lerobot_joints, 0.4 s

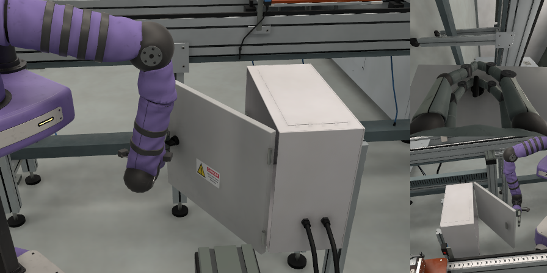R joints -50 97 5 97 -70 -81 -13, 106 476 605, -54 83 -15, -7 14 99, 0, tips 18 -6 145, 18 3 146, -18 5 143, -18 -14 148. Torso joints 504. Camera 940 -332 1266, -56 67 -49, 77 64 0
{"j1.pos": -50.5, "j2.pos": 96.8, "j3.pos": 4.8, "j4.pos": 96.7, "j5.pos": -70.2, "j6.pos": -81.1, "j7.pos": -13.4, "grip.pos": 0, "thumb_x.pos": 18.4, "thumb_y.pos": -6.4, "thumb_z.pos": 145.5, "index_x.pos": 18.4, "index_y.pos": 3.0, "index_z.pos": 146.0, "middle_x.pos": -18.4, "middle_y.pos": 5.0, "middle_z.pos": 143.3, "ring_x.pos": -18.4, "ring_y.pos": -14.0, "ring_z.pos": 147.6, "t1.pos": 503.7}

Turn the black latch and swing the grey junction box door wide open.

{"j1.pos": -47.5, "j2.pos": 97.6, "j3.pos": -3.6, "j4.pos": 100.2, "j5.pos": -83.7, "j6.pos": -86.9, "j7.pos": -16.5, "grip.pos": 0, "thumb_x.pos": 18.4, "thumb_y.pos": 16.1, "thumb_z.pos": 131.7, "index_x.pos": 18.4, "index_y.pos": -30.8, "index_z.pos": 121.2, "middle_x.pos": -18.4, "middle_y.pos": -22.9, "middle_z.pos": 124.8, "ring_x.pos": -18.4, "ring_y.pos": 24.8, "ring_z.pos": 123.5, "t1.pos": 504.7}
